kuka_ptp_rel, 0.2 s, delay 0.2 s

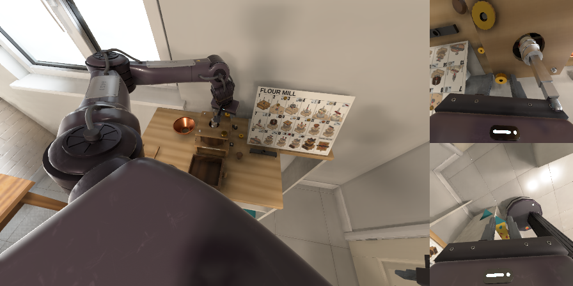R joints 126 77 -134 124 -78 1 34, 365 -339 212, 0 0 -100, -99 -17 0, 26. L joints 73 67 -84 100 -66 -24 135, 537 364 175, 36 11 -93, -30 95 0, 38. Torso joints 869. Base. Head 43 56. Camera 107 48 718, 41 38 -83, 68 -74 0

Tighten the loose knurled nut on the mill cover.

R: PTP_REL {A1 0.02, A2 0.03, A3 0.01, A4 0.05, A5 -0.02, A6 -0.02, A7 0.02}
L: PTP_REL {A1 1.27, A2 -3.23, A3 0.53, A4 -5.82, A5 -4.88, A6 4.93, A7 -1.14}
